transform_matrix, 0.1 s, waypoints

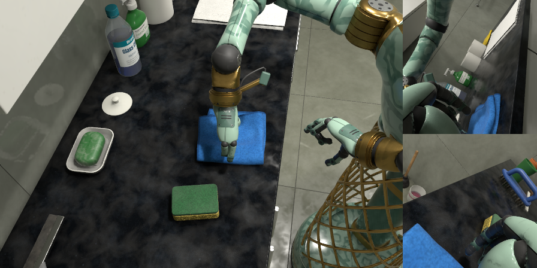R 389 -214 46, -6 -7 -100, 63 77 -9, 25, tips 13 13 105, 13 65 106, 5 37 62. L 258 -93 92, 22 -37 -90, 3 93 -37, 43, tips 13 -1 104, 13 -77 105, 6 -37 62. Camera 641 166 724, -26 -53 -81, -85 53 -7
right matrix: -0.774 0.631 -0.063 0.389 0.634 0.770 -0.070 -0.214 0.004 -0.094 -0.996 0.046; gripper: 0.025; thumb: 0.013 0.013 0.105; index: 0.013 0.065 0.106; middle: 0.005 0.037 0.062
left matrix: -0.974 0.033 0.225 0.258 -0.055 0.927 -0.372 -0.093 -0.221 -0.375 -0.901 0.092; gripper: 0.043; thumb: 0.013 -0.001 0.104; index: 0.013 -0.077 0.105; middle: 0.006 -0.037 0.062

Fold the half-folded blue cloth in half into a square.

right matrix: -0.773 0.631 -0.062 0.391 0.634 0.770 -0.071 -0.212 0.003 -0.094 -0.996 0.029; gripper: 0.026; thumb: 0.013 0.013 0.104; index: 0.012 0.066 0.105
left matrix: -0.974 0.027 0.226 0.258 -0.060 0.927 -0.370 -0.093 -0.219 -0.374 -0.901 0.092; thumb: 0.013 -0.002 0.104; index: 0.014 -0.077 0.106
